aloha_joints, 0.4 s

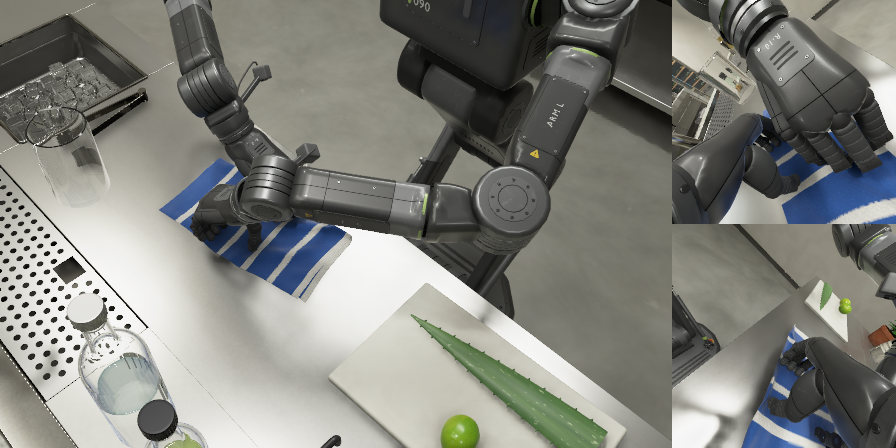R joints 71 37 -84 99 100 -58 -46, 400 -48 15, 0 1 -100, -16 99 1, 52, tips 15 13 124, 21 80 125, 4 80 125, -13 77 122, -28 79 110. L joints 69 19 -77 77 87 -57 -30, 499 -37 15, 1 -1 -100, -16 99 -1, 53, tips 14 -12 124, 21 -81 125, 4 -80 125, -12 -77 122, -28 -79 109. Torso joints 342. Camera 850 549 862, -44 -45 -78, -72 70 0
[1.210, 0.328, -1.342, 1.343, 1.514, -0.999, -0.531, 0.56, 0.014, -0.012, 0.124, 0.021, -0.081, 0.125, 0.004, -0.080, 0.125, -0.012, -0.077, 0.122, -0.028, -0.079, 0.109, 1.247, 0.652, -1.474, 1.728, 1.749, -1.011, -0.806, 0.54, 0.015, 0.013, 0.124, 0.021, 0.080, 0.125, 0.004, 0.080, 0.125, -0.013, 0.077, 0.122, -0.028, 0.079, 0.110, 0.342]

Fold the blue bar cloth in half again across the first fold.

[1.203, 0.331, -1.343, 1.342, 1.515, -0.997, -0.535, 0.30, 0.016, -0.032, 0.122, 0.021, -0.073, 0.124, 0.004, -0.074, 0.125, -0.012, -0.074, 0.122, -0.028, -0.076, 0.109, 1.241, 0.652, -1.476, 1.722, 1.750, -1.010, -0.814, 0.33, 0.016, 0.030, 0.123, 0.020, 0.072, 0.125, 0.004, 0.076, 0.125, -0.013, 0.074, 0.122, -0.028, 0.076, 0.110, 0.341]
